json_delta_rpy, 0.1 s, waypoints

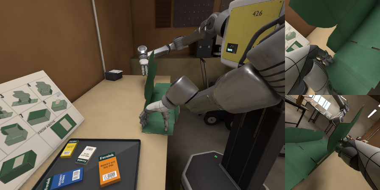R 455 -380 951, 3 32 -95, 9 94 32, 37, tips 31 105 101, 28 155 105, 5 162 115, -19 156 105. L 506 32 868, 1 -1 -100, -76 65 -2, 85, tips 10 0 134, 25 -101 136, 7 -101 135, -11 -101 132. Camera 636 527 1263, -14 -89 -43, -98 17 -4

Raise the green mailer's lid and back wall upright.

{"right": {"position": {"x": -18.4, "y": 4.1, "z": 2.2}, "rotation": {"roll": -2.9, "pitch": 0.5, "yaw": 0.5}, "thumb": {"thumb_x": 0.2, "thumb_y": 0.0, "thumb_z": 0.1}, "index": {"index_x": 3.0, "index_y": 0.9, "index_z": -0.9}, "middle": {"middle_x": 0.0, "middle_y": 3.8, "middle_z": -4.1}}, "left": {"position": {"x": -0.5, "y": 0.9, "z": -11.9}, "rotation": {"roll": -0.4, "pitch": 0.3, "yaw": 0.1}, "grip": 0.67, "thumb": {"thumb_x": 0.9, "thumb_y": -6.0, "thumb_z": 0.8}, "index": {"index_x": 0.0, "index_y": -0.2, "index_z": 0.0}, "middle": {"middle_x": 0.7, "middle_y": -4.6, "middle_z": 1.0}, "ring": {"ring_x": 0.0, "ring_y": -0.2, "ring_z": 0.0}}}
